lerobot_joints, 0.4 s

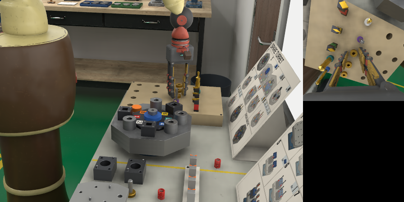R joints 18 30 40 83 0 27 -110, 572 -172 26, 0 0 -100, -100 -4 0, 38. Torso joints 388. Base. Camera 119 -1421 572, 25 88 -41, 96 -26 2
{"j1.pos": 17.7, "j2.pos": 30.3, "j3.pos": 39.6, "j4.pos": 83.0, "j5.pos": 0.0, "j6.pos": 26.8, "j7.pos": -109.8, "grip.pos": 29, "t1.pos": 388.0, "forward.pos": 0.0, "left.pos": 0.0, "turn_left.pos": 0.0}

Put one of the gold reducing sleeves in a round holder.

{"j1.pos": 17.7, "j2.pos": 30.8, "j3.pos": 39.7, "j4.pos": 82.7, "j5.pos": 0.0, "j6.pos": 26.6, "j7.pos": -109.9, "grip.pos": 13, "t1.pos": 388.0, "forward.pos": 0.0, "left.pos": 0.0, "turn_left.pos": 0.0}
